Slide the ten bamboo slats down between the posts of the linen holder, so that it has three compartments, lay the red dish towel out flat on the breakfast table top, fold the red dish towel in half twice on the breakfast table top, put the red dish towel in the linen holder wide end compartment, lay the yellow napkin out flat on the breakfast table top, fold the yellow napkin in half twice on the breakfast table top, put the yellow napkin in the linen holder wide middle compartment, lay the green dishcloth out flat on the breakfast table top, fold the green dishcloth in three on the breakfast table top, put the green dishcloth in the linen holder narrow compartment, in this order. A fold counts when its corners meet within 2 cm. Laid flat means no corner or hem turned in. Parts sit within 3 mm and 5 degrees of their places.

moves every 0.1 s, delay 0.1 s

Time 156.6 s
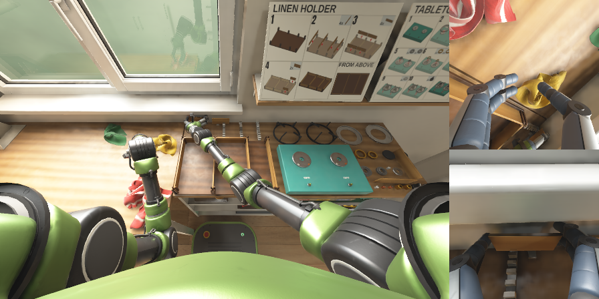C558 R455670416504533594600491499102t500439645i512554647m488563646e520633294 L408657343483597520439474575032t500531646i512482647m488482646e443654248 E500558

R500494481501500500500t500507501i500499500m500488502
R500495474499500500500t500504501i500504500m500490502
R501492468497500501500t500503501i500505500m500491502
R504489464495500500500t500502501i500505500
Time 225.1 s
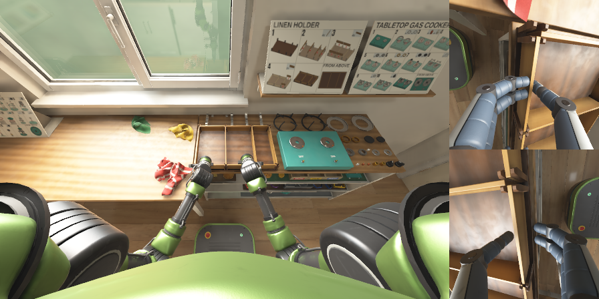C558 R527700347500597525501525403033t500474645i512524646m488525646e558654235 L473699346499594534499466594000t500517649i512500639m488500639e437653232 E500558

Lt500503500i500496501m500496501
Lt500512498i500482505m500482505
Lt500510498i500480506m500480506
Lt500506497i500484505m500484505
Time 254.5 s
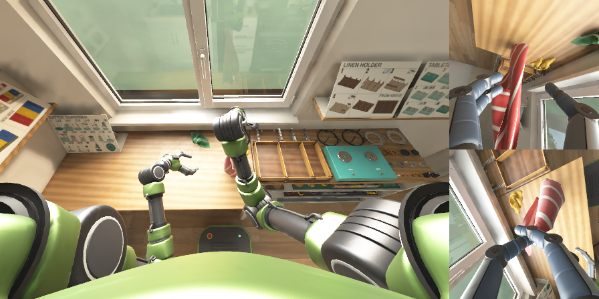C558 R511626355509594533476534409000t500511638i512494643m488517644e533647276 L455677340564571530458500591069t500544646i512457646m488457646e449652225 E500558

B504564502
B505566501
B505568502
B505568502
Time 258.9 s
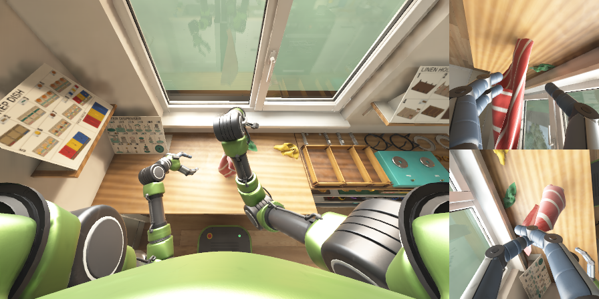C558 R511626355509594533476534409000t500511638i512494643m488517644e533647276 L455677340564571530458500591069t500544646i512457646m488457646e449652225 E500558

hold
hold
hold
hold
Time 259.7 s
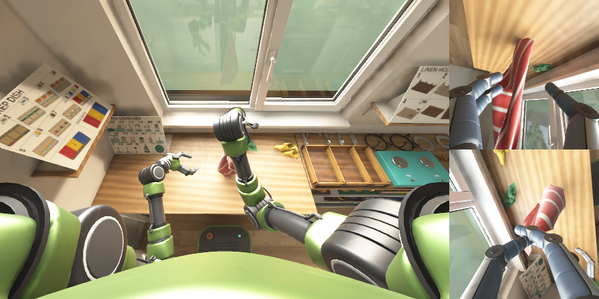C558 R511626355509594533476534409000t500511638i512494643m488517644e533647276 L455677340564571530458500591069t500544646i512457646m488457646e449652225 E500558

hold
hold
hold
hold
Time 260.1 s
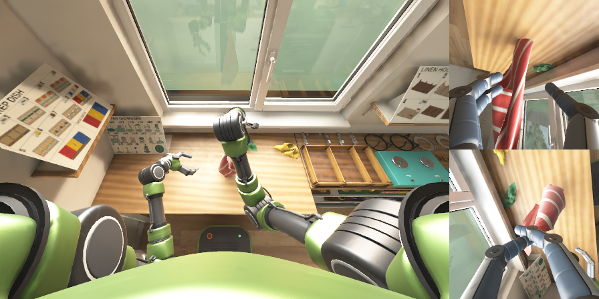C558 R511626355509594533476534409000t500511638i512494643m488517644e533647276 L455677340564571530458500591069t500544646i512457646m488457646e449652225 E500558

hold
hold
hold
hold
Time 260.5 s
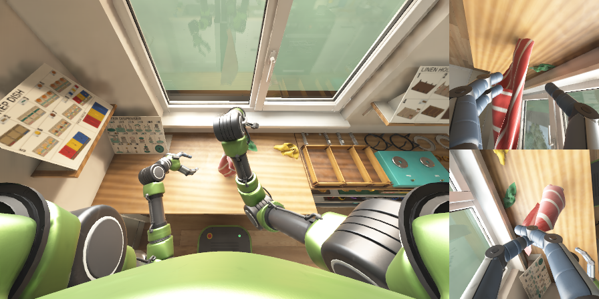C558 R511626355509594533476534409000t500511638i512494643m488517644e533647276 L455677340564571530458500591069t500544646i512457646m488457646e449652225 E500558

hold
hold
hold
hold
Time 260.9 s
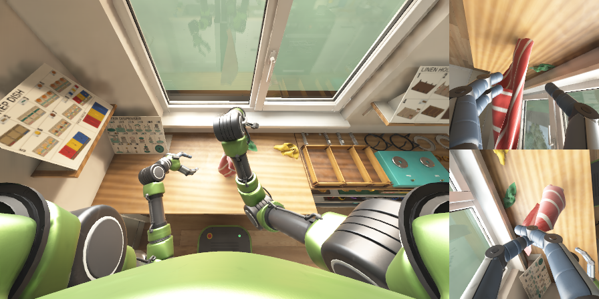C558 R511626355509594533476534409000t500511638i512494643m488517644e533647276 L455677340564571530458500591069t500544646i512457646m488457646e449652225 E500558

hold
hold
R502506497
R504513495500501500500
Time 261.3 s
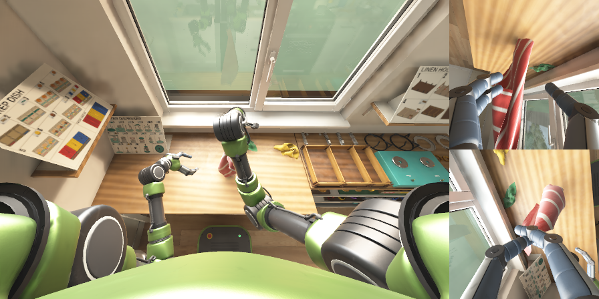C558 R511626355509594533476534409000t500511638i512494643m488517644e533647276 L455677340564571530458500591069t500544646i512457646m488457646e449652225 E500558

R506524492500502500500
R509531491500503500500
R515534490500503500500
R521534489500504500500
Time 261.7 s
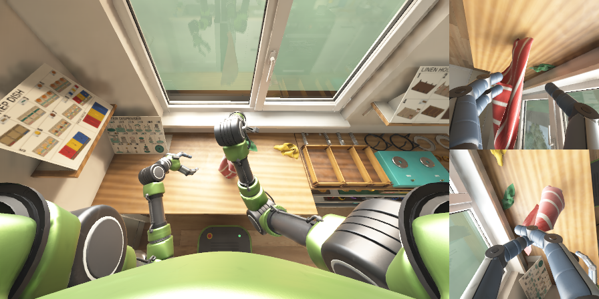C558 R512632353509594533475534410000t500511638i512494643m488517644e536649271 L455677340564571530458500591069t500544646i512457646m488457646e449652225 E500558

R526533490
R530532490500504500500
R531531490500503500500
R532530489500504500500
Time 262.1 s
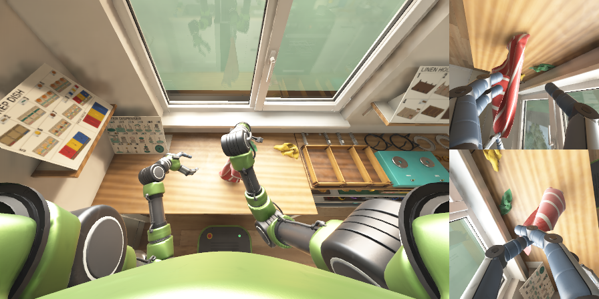C558 R519643351511594532471534410000t500511638i512494643m488517644e544653261 L455677340564571530458500591069t500544646i512457646m488457646e449652225 E500558

R531530488501503500500
R530531488501504500500
R530531487
R531530487500504500500
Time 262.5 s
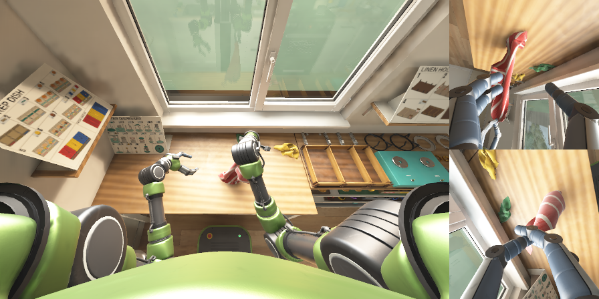C558 R529653347512594532468534412000t500511638i512494643m488517644e551654251 L455677340564571530458500591069t500544646i512457646m488457646e449652225 E500558

R532530487
R532530487500504500500
R532531488500504500500
R531531489500504500500
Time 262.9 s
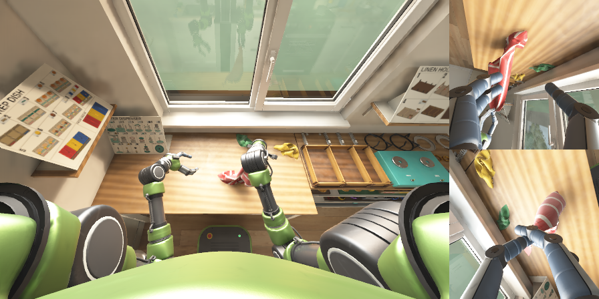C558 R539663344513594532464534413000t500511638i512494643m488517644e556654240 L455677340564571530458500591069t500544646i512457646m488457646e449652225 E500558

R531530489500504500500
R530530489500503499500
R529529489500503499500
R528529489501503499500
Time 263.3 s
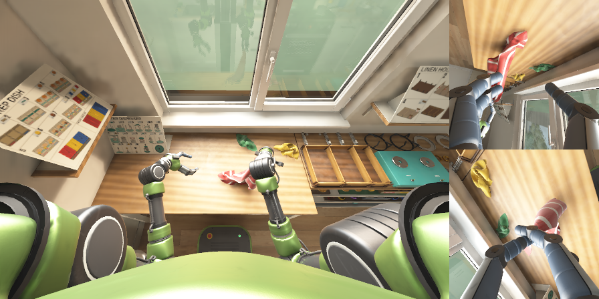C558 R549673341514594531461534414000t500511638i512494643m488517644e559653230 L455677340564571530458500591069t500544646i512457646m488457646e449652225 E500558

R529529489501504500500
R530529489500504500500
R531529489500504500500
R530530489500503500500
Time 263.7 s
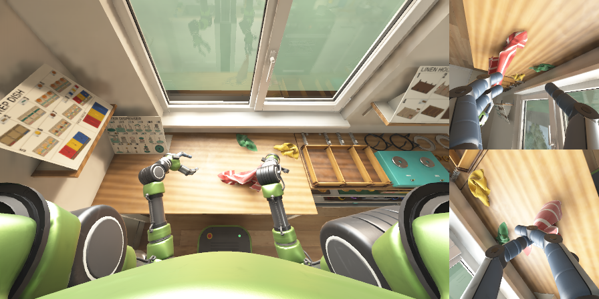C558 R558682338515594531458534416000t500511638i512494643m488517644e558652223 L455677340564571530458500591069t500544646i512457646m488457646e449652225 E500558

R530531489501503500500
R530532489500503500500
R530531490500504499500
R529530490500504499500
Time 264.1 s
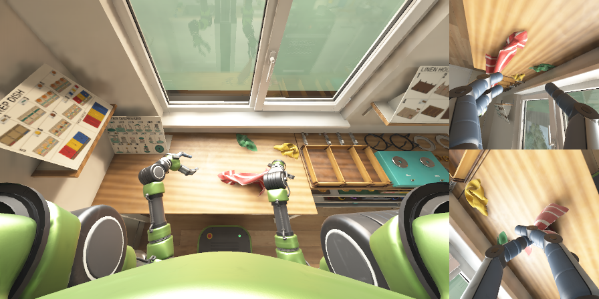C558 R567692335516594530455534418000t500511638i512494643m488517644e555650218 L455677340564571530458500591069t500544646i512457646m488457646e449652225 E500558

R526526491
R521520492500502500500
R514512494
hold
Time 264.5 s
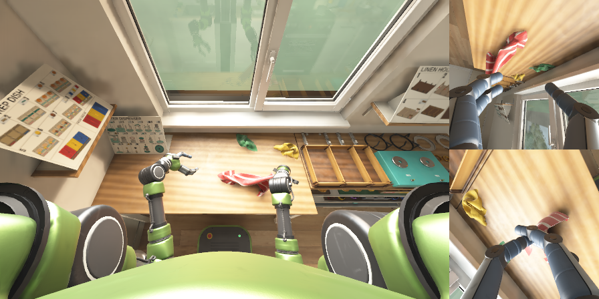C558 R576701332517594529452534419000t500511638i512494643m488517644e552650216 L455677340564571530458500591069t500544646i512457646m488457646e449652225 E500558

hold
hold
hold
hold
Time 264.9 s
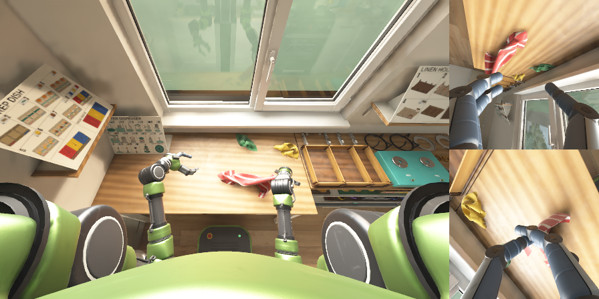C558 R578702332518594529452534419000t500511638i512494643m488517644e551649216 L455677340564571530458500591069t500544646i512457646m488457646e449652226 E500558

hold
R499500500
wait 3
R500494501 L503502497t500496500i500504500m500505500
R500489502 L508504495501500499500t500495500i500505500
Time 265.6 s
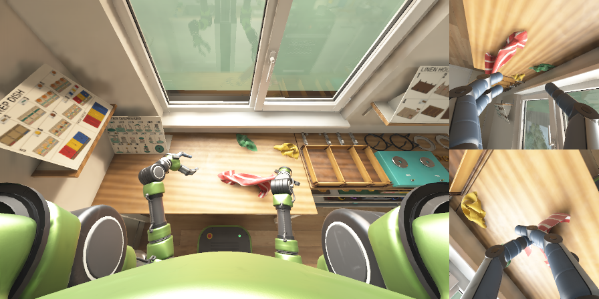C558 R578702332518594529452534419000t500511638i512494643m488517644e551649216 L455677340564571530458500591069t500544646i512457646m488457646e449652225 E500558

R500481505 L515508493501500498500t500495500i500505500m500505500
R499475507 L521511492502499496500t500495500i500505500m500505500
R499471508 L528515489502499495500t500495500i500505500m500505500
R500469509 L533519487503499494500t500499500i500501500m500501500
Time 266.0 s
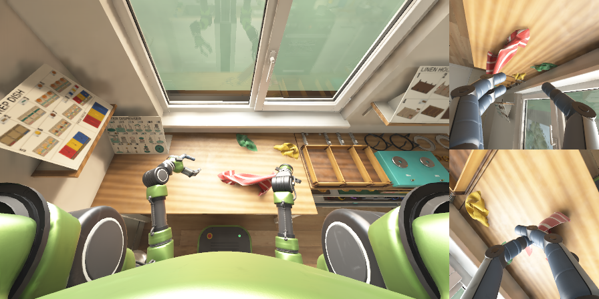C558 R578697334518594529452534419000t500511638i512494643m488517644e551650217 L460679338565569531457500590057t500537646i512463646m488463646e449651222 E500558

R501470509 L536521485503499494500t500492499i500506500m500506500
R501470510 L537521483503499494500t500498500i500502500m500502500
R501470510 L537521483503499494500t500493499i500505500m500505500
R500471510 L537521484503499494500t500502500i500500501m500499500
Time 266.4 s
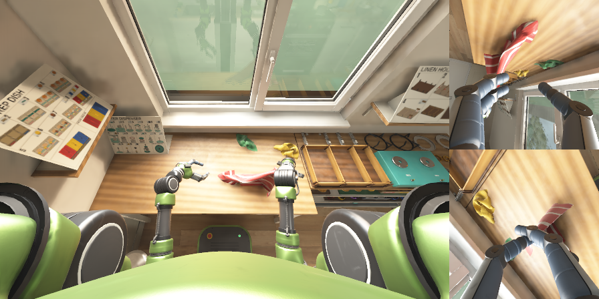C558 R578687337518594529452534419000t500511638i512494643m488517644e551651220 L471686334569564534456500590048t500532645i512467646m488467646e446649215 E500558

R500471510 L538521485504499494500i500499500m500499500
R500472510 L538520484503499494500
R500475508 L538520485503499494500
R500480507 L537520485503499494500
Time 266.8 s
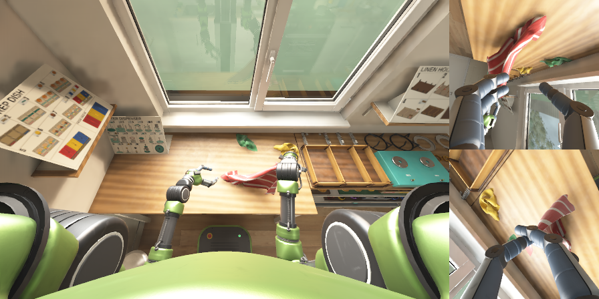C558 R578678340518594529452534419000t500511638i512494643m488517644e552652225 L483692330572558537455500589050t500534645i512467647m488467646e439647210 E500558

R499487504 L535520486503499494500
L533519486503499494500
L532517487503500494500
L531516486503500495500
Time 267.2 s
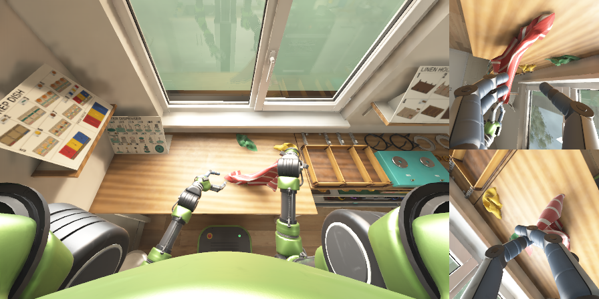C558 R578674342518594529452534419000t500511638i512494643m488517644e552653229 L494699326575553539454500589050t500534645i512467647m488467646e431647210 E500558

L531515486503500495500
L533517486503499495500
L536519487503499494500
L538520487503499493500
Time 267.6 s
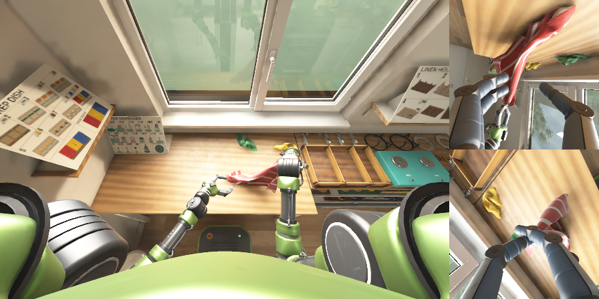C558 R578674342518594529452534419000t500511638i512494643m488517644e552653229 L504704322577548541453500588050t500534645i512467647m488467646e424647215 E500558

L539519487504499493500
L539520486504499493500
L539520486504499493500
L536519486503500494500
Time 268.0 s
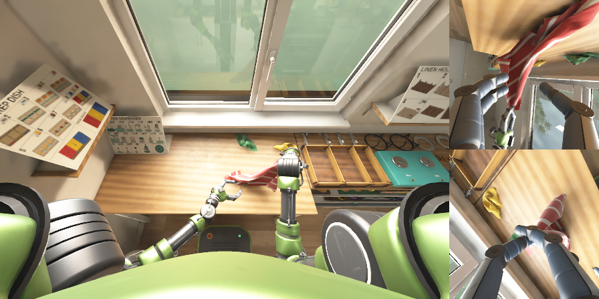C558 R578674342518594529452534419000t500511638i512494643m488517644e552653229 L516711318580541544452500588050t500534645i512467647m488467646e422650225 E500558

L531517487503500495500
L524513489502500496500
L519510491
L512506494
